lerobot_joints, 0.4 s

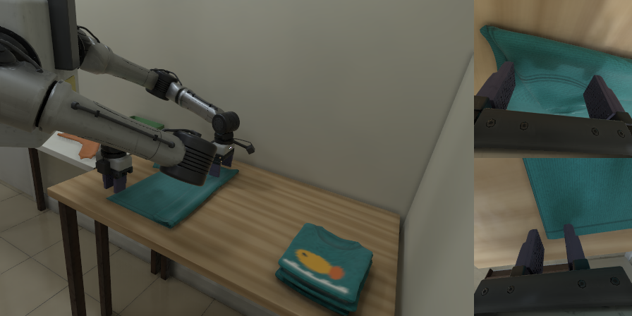R joints 67 -6 -113 119 60 -85 80, 179 96 42, 0 0 -100, 78 -62 0, 30. L joints 61 44 -81 95 68 -81 18, 522 244 40, 0 0 -100, -55 -84 0, 94. Torso joints 355. Base. Camera 332 -771 533, 22 89 -40, 98 -18 12
{"right_j1.pos": 66.8, "right_j2.pos": -6.5, "right_j3.pos": -112.7, "right_j4.pos": 119.4, "right_j5.pos": 60.4, "right_j6.pos": -85.2, "right_j7.pos": 80.3, "right_grip.pos": 32, "left_j1.pos": 61.2, "left_j2.pos": 44.0, "left_j3.pos": -80.9, "left_j4.pos": 94.7, "left_j5.pos": 68.3, "left_j6.pos": -80.6, "left_j7.pos": 17.6, "left_grip.pos": 100, "t1.pos": 355.5, "forward.pos": 0.0, "left.pos": 0.0, "turn_left.pos": 0.0}

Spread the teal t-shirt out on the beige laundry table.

{"right_j1.pos": 66.8, "right_j2.pos": -6.5, "right_j3.pos": -112.7, "right_j4.pos": 119.4, "right_j5.pos": 60.4, "right_j6.pos": -85.2, "right_j7.pos": 80.3, "right_grip.pos": 32, "left_j1.pos": 60.8, "left_j2.pos": 43.1, "left_j3.pos": -81.6, "left_j4.pos": 92.7, "left_j5.pos": 68.0, "left_j6.pos": -79.5, "left_j7.pos": 12.2, "left_grip.pos": 100, "t1.pos": 355.5, "forward.pos": 0.0, "left.pos": 0.0, "turn_left.pos": 0.0}
